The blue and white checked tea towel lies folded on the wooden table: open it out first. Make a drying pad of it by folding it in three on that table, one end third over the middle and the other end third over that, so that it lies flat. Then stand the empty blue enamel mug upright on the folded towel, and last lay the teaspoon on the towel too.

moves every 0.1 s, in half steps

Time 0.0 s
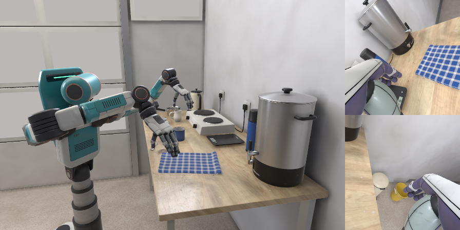C516 R491587444500600500582500442093t515490622i521603619m504605623r487605619l472601598e398554422 L514580587500600500418500558093t515510622i521397619m504395623r487394619l472398598e449588638

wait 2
Li501500500r500508502l500502501
Li502500500m501500500r500536501l501519507
Li502500500m502500500r501558485l504543503
Lr503560464l509560482
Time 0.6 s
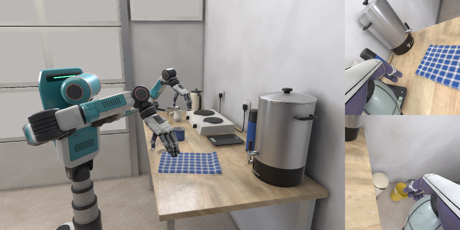C516 R491587444500600500582500442093t515490622i521603619m504605623r487605619l472601598e398554422 L514580587500600500418500558093t515510622i523397619m505395623r487431620l473419605e449588638

Lr504537462l509547467
Lr503515473l507525471
Ll502505487
Lr500501495l501501498
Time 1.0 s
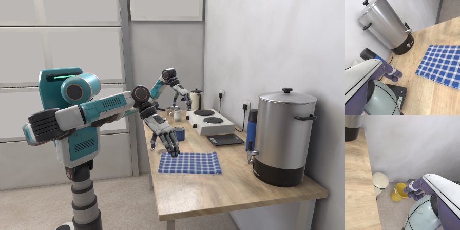C516 R491587444500600500582500442093t515490622i521603619m504605623r487605619l472601598e398554422 L514580587500600500418500558093t515510622i523397619m506395623r491468581l481467574e449588638

Ll501501498
L499500498r500501498
L500500496l501500498
L501498493l501500498
R498498501 L502498490r500500499
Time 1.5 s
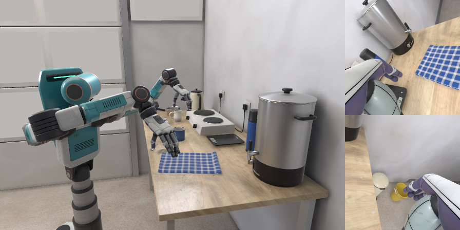C516 R491587444500600500582500442093t515490622i521603619m504605623r487605619l472601598e398554422 L515580586500600500418500558093t515510622i523397619m506395623r491469579l481468571e449588637

L503500486502502499500
L502500484e509500492
L504498483e513502490
L505496481502500499500e513498490
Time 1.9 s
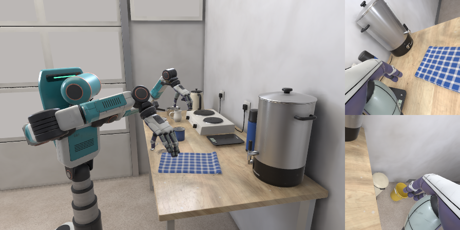C516 R491587445500600500582500442093t515490622i521603619m504605623r487605619l472601598e398554422 L515580583500600501419500559093t515510622i523397619m506395623r491469578l481468571e451587636

L504498479504500498500e510492493
L503496477503502497500e509492492
L502496475503502497500e511490491
L502492475503500497500e513488490
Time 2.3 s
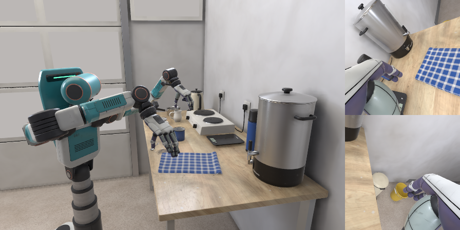C516 R491587445500600500582500442093t515490622i521603619m504605623r487605619l472601598e398554422 L517579578502600503419499559093t515510622i523397619m506395623r491469578l481468571e454585634

Re502504499 L502492475506500498500e513486490
L503492477506500498500e511482491
Re502500499 L502488480505498496500e509482492
L501492482507496495500
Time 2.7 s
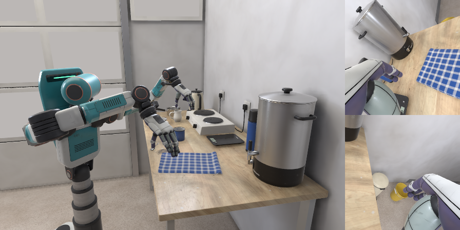C516 R491587445500600500582500442093t515490622i521603619m504605623r487605619l472601598e398554422 L517578573504600508419499559093t515510622i523397619m506395623r491469578l481468571e457582632

L502488484508496492500
L501488487507496495500
L500486491507494495500
L500486496508492492500
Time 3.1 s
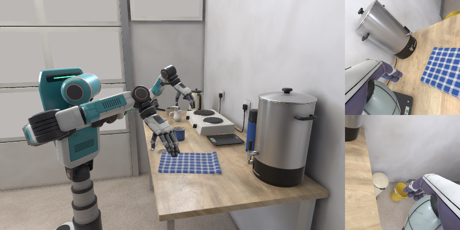C516 R491587445500600500582500442093t515490622i521603619m504605623r487605619l472601598e398555422 L518575570508599513417499555093t515510622i523397619m506395623r491469578l481468571e458577631

L500486500508492492500e499482498
Re501494502 L501486506508490492500e484466509
L499486513508488492500e479462511
L500488524508482492500e472466516
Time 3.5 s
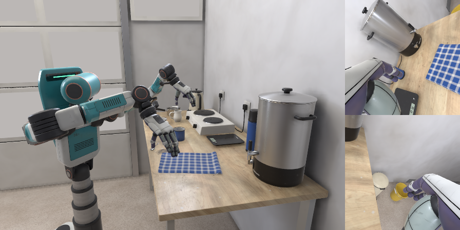C516 R491587445500600500582500442093t515490622i521603619m504605623r487605619l472601598e398554422 L518573570512598519414500551093t515510622i523397619m506395623r491469578l481468571e457573631

L501484537507478491500e467464519
L498484545505478491500e467470519
L497492543504480494500e470480517
L499500542504482494500e470488517
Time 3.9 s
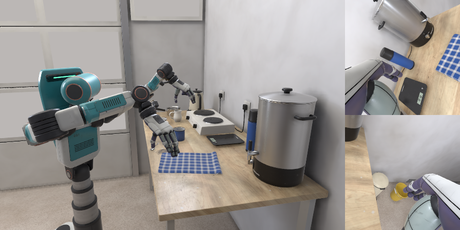C516 R491587444500600500582500442093t515490622i521603619m504605623r487605619l472601598e398554422 L519571578514596525407503538093t515510622i523397619m506395623r491469578l481468571e451567635

L498502545502482495500e466494521
R500498500 L495502548500482496500e467494519
L494508551498480496500e464502522
L493512553498480496500e466510521
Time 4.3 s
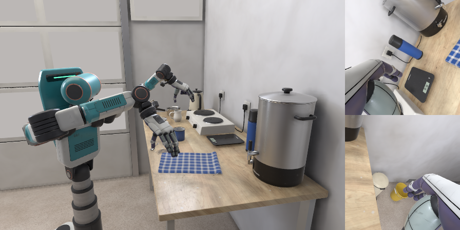C516 R491587444500600500582500442093t515490622i521603619m504605623r487605619l472601598e398554422 L518572588514595526403507524093t515510622i523397619m506395623r491469578l481468571e443566639

R498500501 L493516553497482499500e468516521
L492520552496482500500e469516518
L492524547494482501500e470520517
L491528543494482501500e474526516
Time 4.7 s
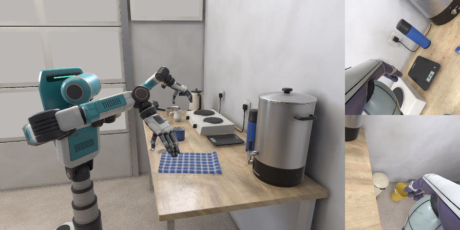C516 R491587444500600500582500442093t515490622i521603619m504605623r487605619l472601598e398554422 L516576600511596525401509510093t515510622i523397619m506395623r491469578l481468571e436570644

L492532541492484501500e475526513
L491534539492486501500e473530514
L491536534490486502500e477534512
L491538530490488502500e480532509
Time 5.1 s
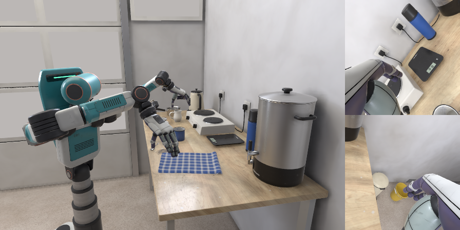C516 R491587444500600500582500442093t515490622i521603619m504605623r487605619l472601598e398554422 L514584608507598519400508498093t515510622i523397619m506395623r491469578l481468571e430577646

L491540524491490504500e482534508
L491540519491490504500e483538507
L494538516490490502500e488532503
R500500500 L494536511490492502500e488532503
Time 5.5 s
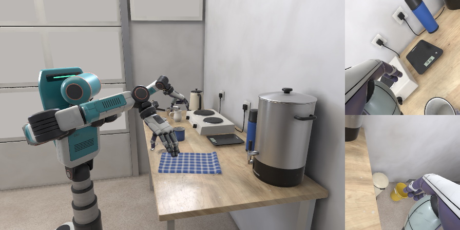C516 R491587444500600500582500442093t515490622i521603619m504605623r487605619l472601598e398554422 L512593612504599512401505490093t515510622i523397619m506395623r491469578l481468571e426584648

L494534507491494504500e492530501
Re500500500 L495532504491496504500e494528501
L494530502493496503500e493526499
L496526502494496501500e495524498
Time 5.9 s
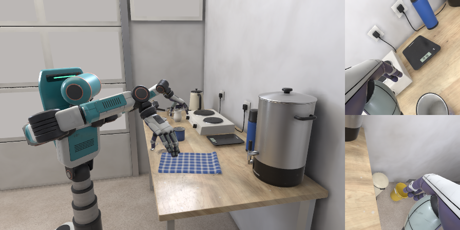C516 R491587444500600500582500442093t515490622i521603619m504605623r487605619l472601598e398554422 L511601613501600505401502486093t515510622i523397619m506395623r491469578l481468571e424590648

L497522499494496501500e494522501
Re498498501 L497518497494498502500e497516499
L497514499e499516498
L496508502496500500500e497508499
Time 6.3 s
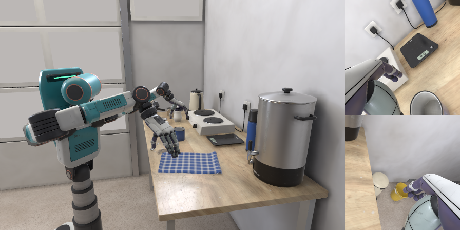C516 R491587445500600500582500442093t515490622i521603619m504605623r487605619l472601598e398553422 L510605613500600501401500484093t515510622i523397619m506395623r491469578l481468571e423594648

L498508501e499508498
R501502497 Le500502500
R499498498 L502498495500500500500
hold
